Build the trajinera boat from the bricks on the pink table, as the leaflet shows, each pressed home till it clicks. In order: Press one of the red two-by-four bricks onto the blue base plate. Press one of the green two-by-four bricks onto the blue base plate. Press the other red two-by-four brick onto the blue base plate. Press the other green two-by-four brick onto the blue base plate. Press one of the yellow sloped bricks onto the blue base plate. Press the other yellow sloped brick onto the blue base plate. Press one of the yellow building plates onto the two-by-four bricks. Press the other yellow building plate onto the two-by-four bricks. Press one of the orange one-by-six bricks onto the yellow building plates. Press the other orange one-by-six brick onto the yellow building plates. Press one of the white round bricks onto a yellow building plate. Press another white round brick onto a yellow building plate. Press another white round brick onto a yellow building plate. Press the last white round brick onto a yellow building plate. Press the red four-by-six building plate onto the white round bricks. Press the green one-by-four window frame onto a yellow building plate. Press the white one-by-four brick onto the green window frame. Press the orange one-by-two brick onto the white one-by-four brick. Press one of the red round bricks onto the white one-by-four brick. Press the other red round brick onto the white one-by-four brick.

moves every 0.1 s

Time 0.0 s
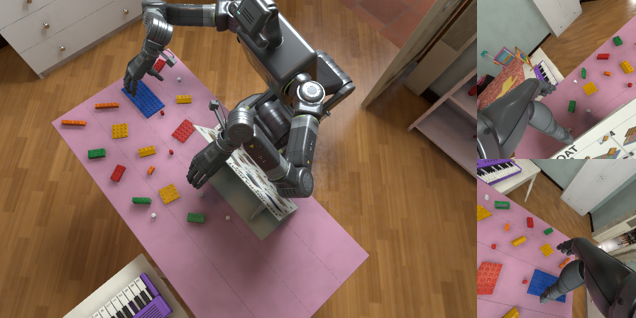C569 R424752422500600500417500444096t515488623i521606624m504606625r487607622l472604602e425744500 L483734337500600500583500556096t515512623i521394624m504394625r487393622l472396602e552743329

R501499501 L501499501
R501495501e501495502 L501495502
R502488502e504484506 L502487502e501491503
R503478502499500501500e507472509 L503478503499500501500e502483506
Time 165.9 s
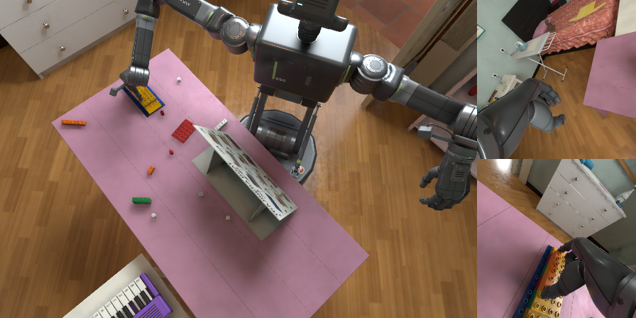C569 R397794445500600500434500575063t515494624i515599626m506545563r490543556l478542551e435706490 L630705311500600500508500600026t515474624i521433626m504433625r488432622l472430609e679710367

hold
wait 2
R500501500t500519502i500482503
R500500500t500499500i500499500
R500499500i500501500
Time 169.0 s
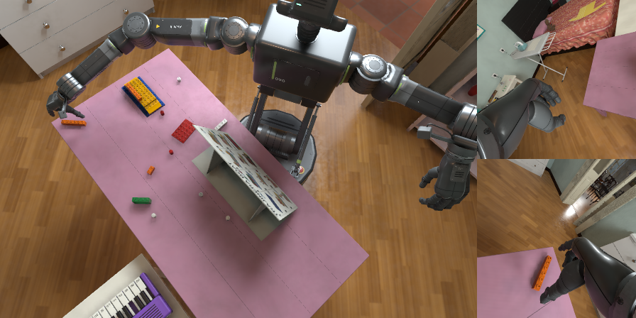C569 R336789410500600501400500504071t515488623i515605624m506543574r490540566l479539560e422721455 L629705311500600500508500600026t515474624i521433626m504433625r488432622l472430609e679710368

R499509499
R501505500
R500501500500500500500
hold
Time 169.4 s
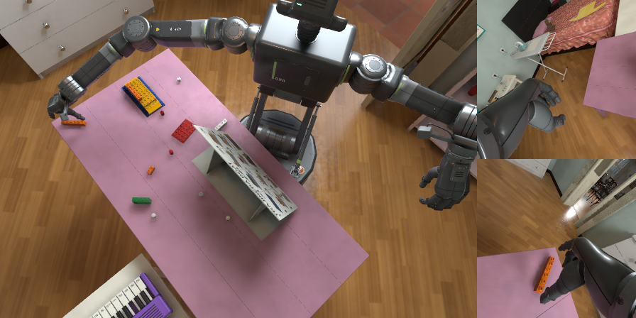C569 R336792410500600501400500503071t515488623i515605624m506543574r490540566l479539560e422722454 L629705311500600500508500600026t515474624i521433626m504433625r488432622l472430609e679710368

hold
hold
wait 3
R502504501
R503510502
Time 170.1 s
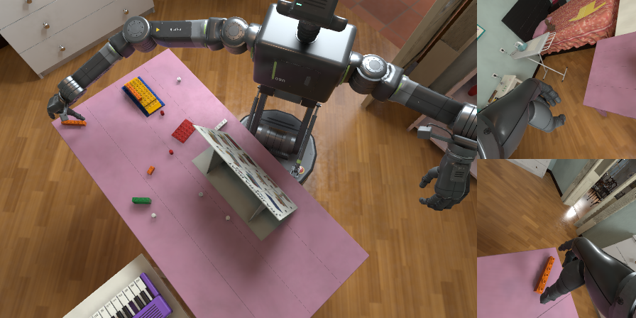C569 R336793410500600501400500503071t515488623i515605624m506543574r490540566l479539560e422722453 L629705311500600500508500600026t515474624i521433626m504433625r488432622l472430609e679710368

R503516503499500500500
R502518502
R501516501
R501512500
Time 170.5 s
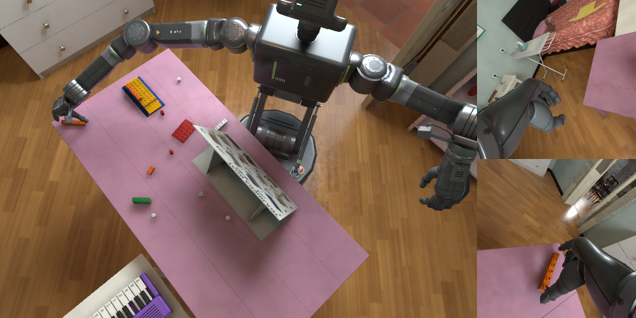C569 R337800411500600500400500503071t515488623i515605624m506543574r490540566l479539560e423725453 L629705311500600500508500600026t515474624i521433626m504433625r488432622l472430609e679710368

R501507499e500499495
Re499498496
R500499500
hold
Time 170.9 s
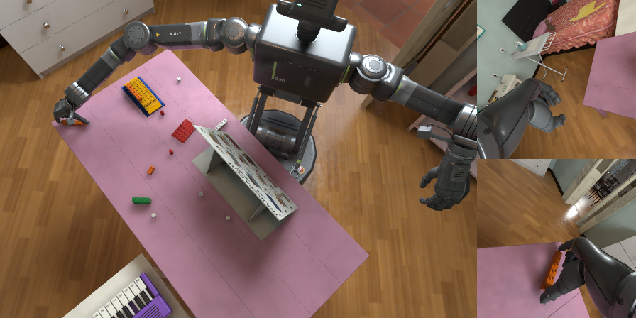C569 R337802410500600500400500503071t515488623i515605624m506543574r490540566l479539560e423725451 L629705311500600500508500600026t515474624i521433626m504433625r488432622l472430609e679710367

hold
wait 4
Rt501504501i500490502
hold
Rt500504501i499492501
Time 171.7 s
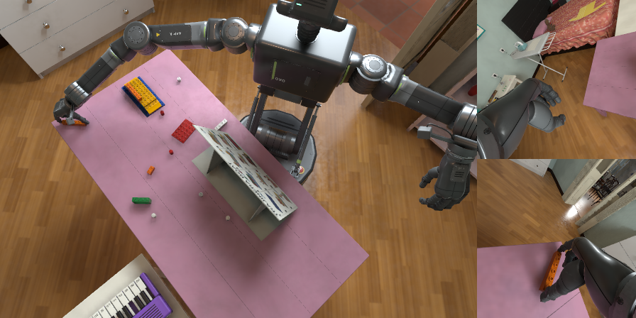C569 R337802411500600500400500503066t515490624i515599625m506543574r490540566l479539560e423725451 L629705311500600500508500600026t515474624i521433626m504433625r488432622l472430609e679710368

Rt500508502i500496501
Rt500522504i501484503m500500498r500500498l500501498
Rt501534503i502470502m500500497r500500497l501500497
R501497500t501538502i502462500m500500497r500500497l501501497
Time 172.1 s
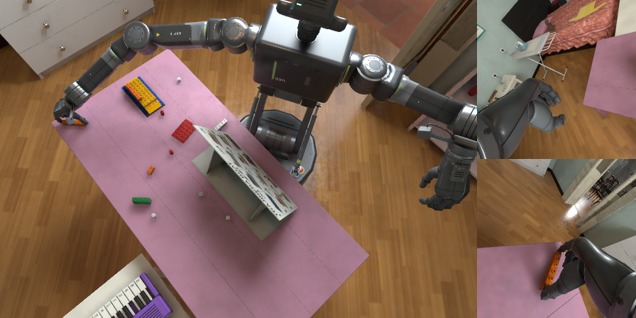C569 R337802411500600500400500503063t515493625i516599626m506543572r490540564l479539558e423725451 L630705311500600500508500600026t515474624i521433626m504433625r488432622l472430609e679710368

R501492500m500500497r500500497l501501497
R500484500m500500497r500500497
R500473499m500500497r500500497l500500498
R501472499m500500497r500500497l500500498
